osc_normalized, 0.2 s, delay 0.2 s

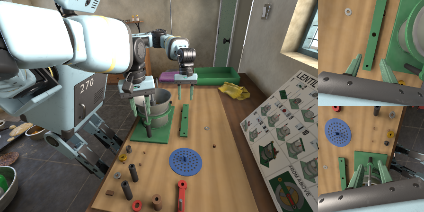R 386 -154 987, 1 0 -100, -94 -34 -1, 36. L 532 109 903, 0 -26 -97, -100 0 -1, 48. Base. Camera 555 -554 1265, -21 83 -52, 98 20 -9

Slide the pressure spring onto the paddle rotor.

[-0.125, -0.081, -0.232, 0.000, 0.000, 0.000, 0.34, 0.000, 0.000, 0.000, 0.000, 0.000, 0.000, 0.13, 0.000, 0.000, 0.000]
